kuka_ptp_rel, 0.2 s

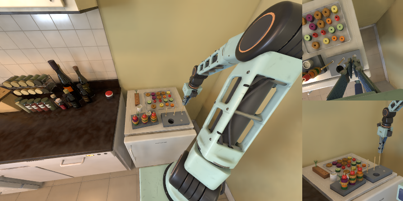R joints 45 27 25 111 -13 38 -13, 481 -186 166, 14 0 -99, 0 -100 0, 4. Torso joints 431. Base. Camera 0 126 718, 69 -8 -72, -12 -99 0

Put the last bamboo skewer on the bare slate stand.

PTP_REL {A1 0.48, A2 0.25, A3 -0.16, A4 0.34, A5 -0.08, A6 -0.55, A7 -0.54}
GRIP(0.0)
